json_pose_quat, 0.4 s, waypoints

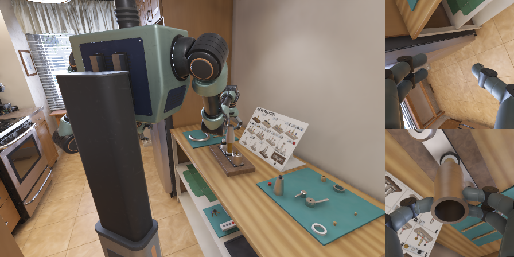R 597 -182 1072, 13 1 -99, -10 99 -1, 32, tips 0 -26 130, 12 23 131, -12 24 130. L 459 328 1035, 69 13 -72, -71 -8 -70, 60, tips 0 39 145, 12 -38 147, -12 -38 146. Base. Camera -434 -426 1498, 84 40 -37, 42 -91 -5
{"right": {"position": [0.597, -0.182, 1.072], "rotation": [0.064, -0.050, 0.997, 0.000], "gripper": 0.032, "thumb": [0.000, -0.026, 0.130], "index": [0.012, 0.023, 0.131], "middle": [-0.012, 0.024, 0.130]}, "left": {"position": [0.459, 0.328, 1.035], "rotation": [0.295, -0.697, 0.610, -0.234], "gripper": 0.060, "thumb": [0.000, 0.039, 0.145], "index": [0.012, -0.038, 0.147], "middle": [-0.012, -0.038, 0.146]}, "base": [0.000, 0.000, 0.000]}

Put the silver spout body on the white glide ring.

{"right": {"position": [0.597, -0.182, 1.063], "gripper": 0.018, "thumb": [0.000, -0.017, 0.126], "index": [0.012, 0.016, 0.127], "middle": [-0.012, 0.016, 0.127]}, "left": {"position": [0.458, 0.328, 1.035]}}
